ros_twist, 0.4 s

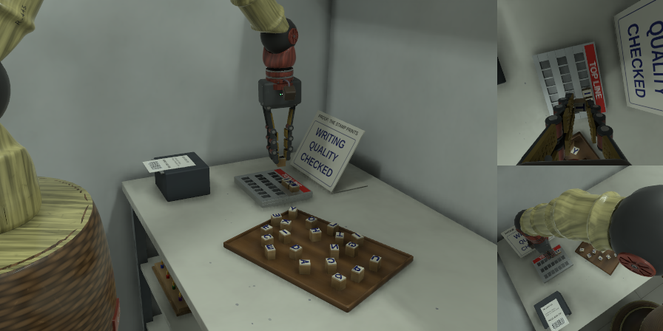R 549 454 106, 3 -1 -100, 99 13 3, 19. Base. Camera 330 -682 531, 11 92 -37, 99 -13 0

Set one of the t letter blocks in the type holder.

twist: {linear: {x: 0.023, y: 0.050, z: -0.068}, angular: {x: 0.01, y: -0.04, z: 0.35}}
gripper: {position: 0.009}
cmd_vel: {linear: {x: 0.000, y: 0.000}, angular: {z: 0.000}}
